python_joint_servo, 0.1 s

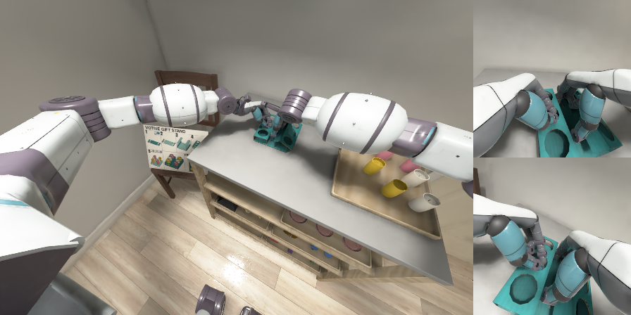R joints 107 26 -94 96 -137 69 -90, 800 65 865, 1 16 -99, 100 -9 0, 53, tips 22 8 154, 22 109 154, 8 54 93. L joints 92 51 -79 96 77 -28 52, 805 106 876, -5 -67 -74, -100 9 -1, 0, tips 23 -50 153, 25 -66 154, 9 -54 91. Torso joints 429. Base. Head 22 52. Camera 207 28 1375, 57 23 -79, 38 -93 0
right.servo_j([1.873, 0.446, -1.645, 1.684, -2.395, 1.199, -1.575])
right.gripper.move(0.053)
right.move_thumb(0.022, 0.008, 0.154)
right.move_index(0.022, 0.109, 0.154)
right.move_middle(0.008, 0.054, 0.093)
left.servo_j([1.611, 0.897, -1.387, 1.683, 1.341, -0.489, 0.900])
left.gripper.move(0.000)
left.move_thumb(0.023, -0.050, 0.153)
left.move_index(0.025, -0.066, 0.154)
left.move_middle(0.009, -0.054, 0.091)
torso.move(0.429)
base.move(0.000, 0.000, 0.000)
head.move(0.385, 0.909)

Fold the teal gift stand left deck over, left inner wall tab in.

right.servo_j([1.862, 0.445, -1.647, 1.676, -2.404, 1.189, -1.567])
right.move_thumb(0.025, 0.008, 0.154)
right.move_index(0.023, 0.108, 0.155)
right.move_middle(0.009, 0.055, 0.092)
left.servo_j([1.606, 0.892, -1.391, 1.678, 1.338, -0.489, 0.901])
left.move_thumb(0.021, -0.047, 0.153)
left.move_index(0.024, -0.070, 0.155)
head.move(0.383, 0.907)
